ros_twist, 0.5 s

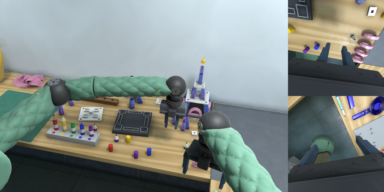R 537 -442 1049, 0 0 -100, 0 -100 0, 110. L 853 -197 932, -1 0 -100, 27 -96 -1, 34. Base. Camera -110 -560 1767, 74 39 -55, 48 -87 3

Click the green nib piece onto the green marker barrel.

right_twist: {linear: {x: 0.000, y: -0.001, z: 0.000}, angular: {x: 0.00, y: 0.00, z: 0.00}}
right_gripper: {position: 0.110}
left_twist: {linear: {x: 0.055, y: -0.138, z: -0.115}, angular: {x: 0.00, y: 0.00, z: 0.00}}
left_gripper: {position: 0.034}
cmd_vel: {linear: {x: 0.000, y: 0.000}, angular: {z: 0.000}}
